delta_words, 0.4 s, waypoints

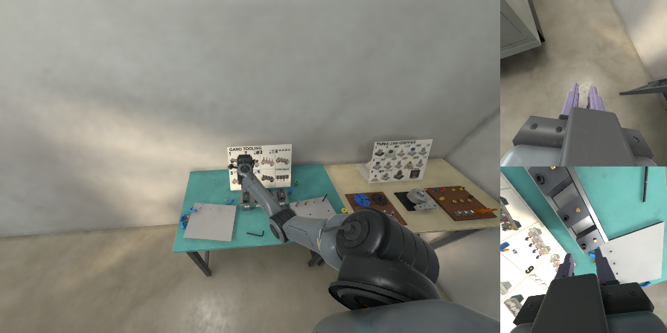R -26 783 584, 0 100 1, -27 1 -96, 41. L -462 708 -189, -59 79 15, 39 12 91, 20. Base. Head -65 46. Camera 1811, 0 72 69, 100 0 0

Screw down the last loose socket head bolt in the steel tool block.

R down 7 away 1 tipaway 0 L right 0 B500500500
